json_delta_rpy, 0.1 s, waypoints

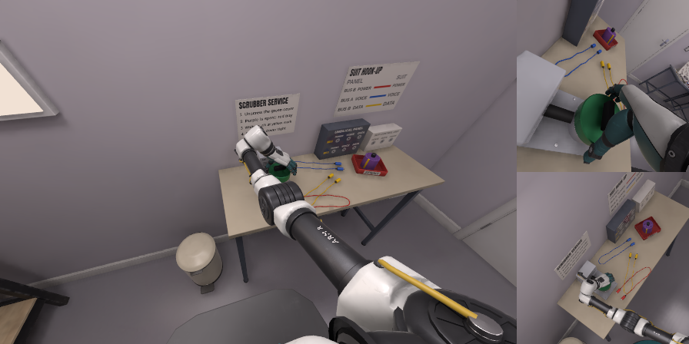R 612 -275 104, 0 0 -100, -21 -98 0, 96, tips 15 -20 120, 21 115 118, 4 113 122, -13 113 118, -28 108 100. Base. Camera 78 -25 658, 69 -19 -70, -27 -96 0

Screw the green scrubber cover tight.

{"arm": {"position": {"x": 0.2, "y": -0.2, "z": 6.0}, "rotation": {"roll": -0.1, "pitch": 0.0, "yaw": 0.2}, "thumb": {"thumb_x": -0.1, "thumb_y": 1.6, "thumb_z": 0.0}, "index": {"index_x": -0.3, "index_y": -3.1, "index_z": 2.3}, "middle": {"middle_x": -0.2, "middle_y": -0.1, "middle_z": 0.0}, "ring": {"ring_x": 0.1, "ring_y": 0.7, "ring_z": 0.3}, "little": {"little_x": -0.8, "little_y": 2.5, "little_z": -1.8}}, "base": {"forward": 0.2, "left": -0.3, "turn_left": 0.0}}
